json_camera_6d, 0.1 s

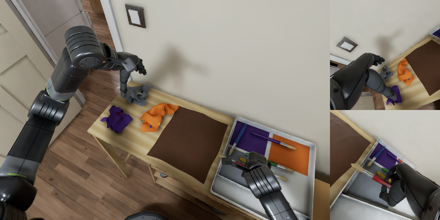R 316 229 704, 5 58 81, 52 -71 48, 4, tips 18 33 106, 19 59 108, 7 45 64, -10 42 57, -21 41 52. L -105 -92 602, 5 58 81, -47 73 -50, 96, tips 15 12 123, 21 -106 124, 4 -106 125, -13 -107 122, -28 -104 102. Base. Camera 1613, -5 -58 -81
{"right": {"position": [0.316, 0.229, 0.704], "rotation": [-0.850, -0.401, 0.342, 0.525, -0.706, 0.476], "gripper": 0.004, "thumb": [0.018, 0.033, 0.106], "index": [0.019, 0.059, 0.108], "middle": [0.007, 0.045, 0.064], "ring": [-0.010, 0.042, 0.057], "little": [-0.021, 0.041, 0.052]}, "left": {"position": [-0.105, -0.092, 0.602], "rotation": [0.881, 0.357, -0.309, -0.470, 0.729, -0.498], "gripper": 0.096, "thumb": [0.015, 0.012, 0.123], "index": [0.021, -0.106, 0.124], "middle": [0.004, -0.106, 0.125], "ring": [-0.013, -0.107, 0.122], "little": [-0.028, -0.104, 0.102]}, "base": [0.000, 0.000, 0.000]}

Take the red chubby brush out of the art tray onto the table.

{"right": {"position": [0.289, 0.212, 0.711], "rotation": [-0.857, -0.392, 0.335, 0.513, -0.711, 0.480], "gripper": 0.000, "thumb": [0.018, 0.036, 0.105], "index": [0.019, 0.055, 0.106], "middle": [0.007, 0.045, 0.064], "ring": [-0.010, 0.043, 0.057], "little": [-0.021, 0.041, 0.052]}, "left": {"position": [-0.105, -0.092, 0.602], "rotation": [0.881, 0.357, -0.309, -0.470, 0.728, -0.498], "gripper": 0.096, "thumb": [0.015, 0.012, 0.123], "index": [0.021, -0.106, 0.124], "middle": [0.004, -0.106, 0.125], "ring": [-0.013, -0.107, 0.122], "little": [-0.028, -0.104, 0.102]}, "base": [0.000, 0.000, 0.000]}
